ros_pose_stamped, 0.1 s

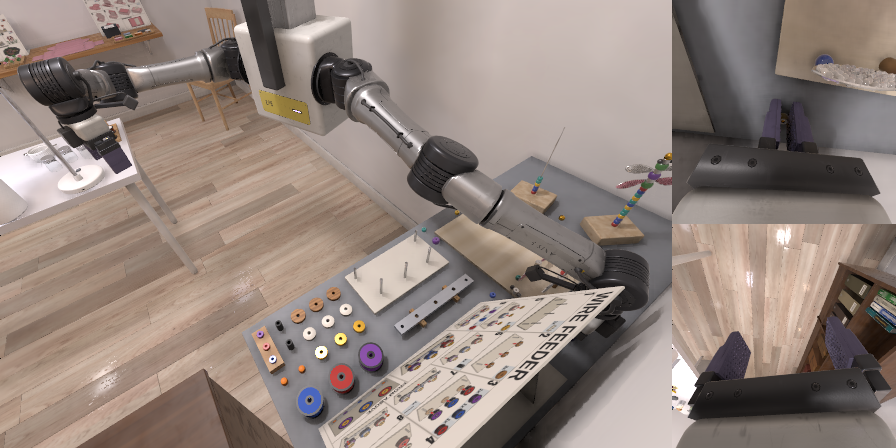R 559 -81 1087, 0 0 -100, 0 100 0, 94. L 227 879 814, 0 0 -100, -95 32 0, 12. Base. Camera 693 727 1450, -50 -48 -72, -61 79 -10
right_pose: {position: {x: 0.5593, y: -0.0812, z: 1.0872}, orientation: {x: 0.000, y: -1.000, z: 0.000, w: 0.000}}
right_gripper: {position: 0.0940}
left_pose: {position: {x: 0.2270, y: 0.8786, z: 0.8138}, orientation: {x: 0.582, y: -0.813, z: -0.001, w: 0.000}}
left_gripper: {position: 0.0115}
base: {forward: 0.0000, left: 0.0000, turn_left: 0.000}

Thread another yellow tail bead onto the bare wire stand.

right_pose: {position: {x: 0.5592, y: -0.0813, z: 1.0871}, orientation: {x: 0.000, y: -1.000, z: 0.000, w: 0.000}}
left_pose: {position: {x: 0.2256, y: 0.8783, z: 0.8228}, orientation: {x: 0.582, y: -0.813, z: -0.001, w: 0.000}}
left_gripper: {position: 0.0085}
base: {forward: -0.0001, left: 0.0000, turn_left: 0.000}
